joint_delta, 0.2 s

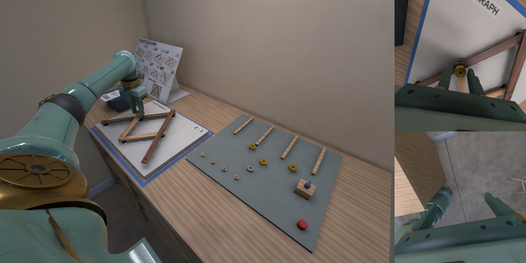R joints 169 83 -133 107 164 -147 83, 381 -469 1098, 0 0 -100, 0 -100 0, 110. L joints 56 73 -27 58 112 -123 35, 429 678 915, 0 0 -100, 27 -96 0, 34. Torso joints 264. Base. Camera 160 59 1309, 56 53 -63, 69 -73 0

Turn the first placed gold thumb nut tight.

L514508473497509514756500 B500500500
